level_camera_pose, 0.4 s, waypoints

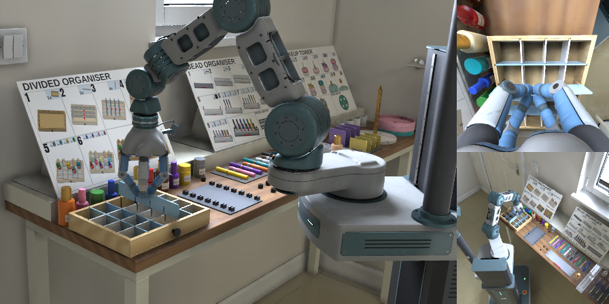R -178 505 1341, -1 100 1, 10 1 -99, 5, tips 0 -12 157, 12 0 157, 0 12 157, -13 0 157. Base. Camera 589, 1 29 96, 100 -5 0
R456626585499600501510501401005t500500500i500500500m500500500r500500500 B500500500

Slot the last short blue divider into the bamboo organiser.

R456629585499600501510501401000t500508496i487500493m501488494r511500494
